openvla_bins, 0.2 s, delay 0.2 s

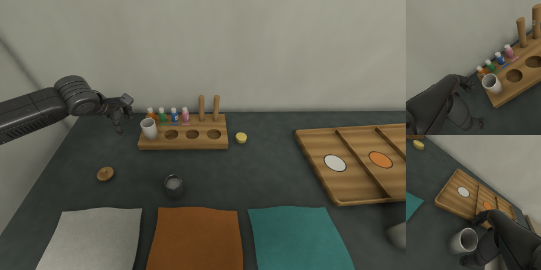R 556 229 451, 0 67 74, 14 -73 67, 79, tips 15 0 124, 24 94 126, 6 93 126, -10 40 66, -21 39 60. L -268 -36 636, 2 67 74, -1 74 -67, 68, tips 15 -6 124, 24 -88 125, 6 -88 125, -10 -40 66, -21 -39 59. Base. Head 3 46. Camera 594, 0 -67 -74

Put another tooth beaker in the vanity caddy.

128 132 132 128 128 128 209 128 128 128 128 128 128 128 128 128 128 128 128 128 128 128 113 144 118 128 128 128 179 128 128 128 128 128 128 128 128 128 128 128 128 128 128 128 128 128 128 128 128
